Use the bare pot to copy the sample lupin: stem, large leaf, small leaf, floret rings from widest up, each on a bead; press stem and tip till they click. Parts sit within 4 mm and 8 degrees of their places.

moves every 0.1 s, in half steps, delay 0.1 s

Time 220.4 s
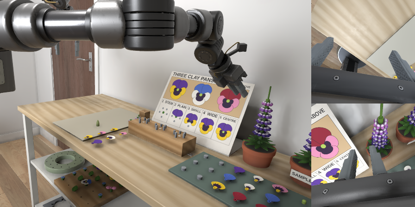C516 R572548440565568534546500411033e498498361 L381530560500600500597500475110e323453538

R409550577500486500505e508506523
R410548580502486501500e508504532
R412546580502488501505e513504542
R412540580500490500500e513506553
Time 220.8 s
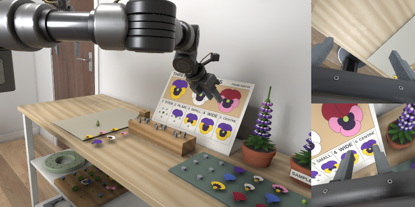C516 R556556453562568539553500415043e499499367 L381530560500600500597500475110e323453538

R410536582499490502503
R407532583499492502500
R408528585500492500500
R406528584500494500500
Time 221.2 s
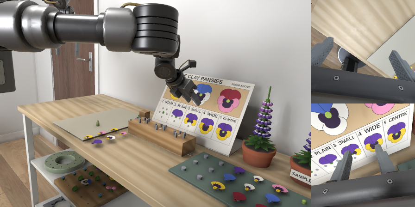C516 R539563469560568542557500418046e501501380 L381530560500600500597500475110e323453538

R405530582500494500500
R405530577e496506604
R404530575e490506613
R407530578500498500500e481506618
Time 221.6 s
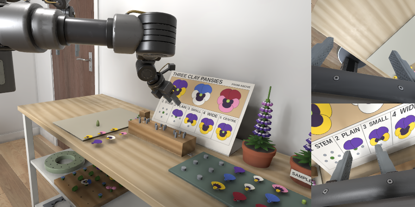C516 R521569484559568544560500420046e501502400 L381530560500600500597500475110e323453538

R410530582
R413534583500500500500
R414536581
R414540581500504500500
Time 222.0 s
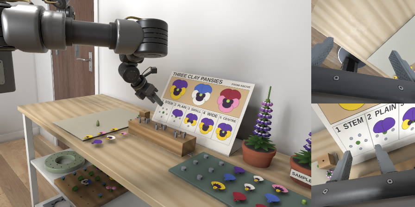C516 R504575500558568544560500420046e495506423 L381530560500600500597500475110e323453538

R415542584
R422548582
R435554577500502500500
R461554557e449530561
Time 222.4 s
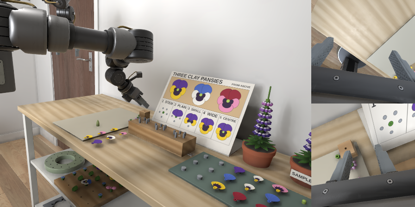C516 R489584516559568543559500419046e483513444 L381530560500600500597500475110e323453538

R484550539e468524534
R499530517
hold
hold
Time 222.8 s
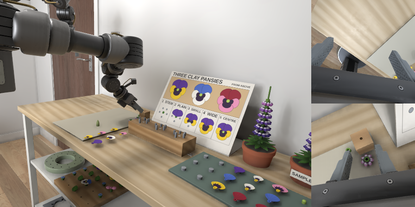C516 R485592523560568543558500419046e478516448 L381530560500600500597500475110e323453538

hold
hold
R500518500
R500536500
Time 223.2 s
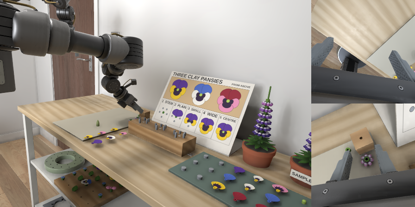C516 R485594523559568543558500419046e479517448 L381530560500600500597500475110e323453538

R499546497
R501538498
R501528498
R500518500
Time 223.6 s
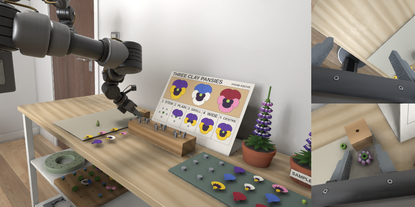C516 R485601523559568543558500419046e478521448 L381530560500600500597500475110e323453538

R500508500
hold
hold
R500500500500500500478
hold
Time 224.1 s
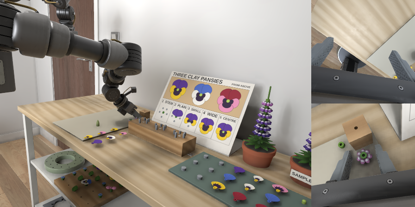C516 R485601523559568543558500419046e478522448 L381530560500600500597500475110e323453538

hold
hold
R500496500
R502476496
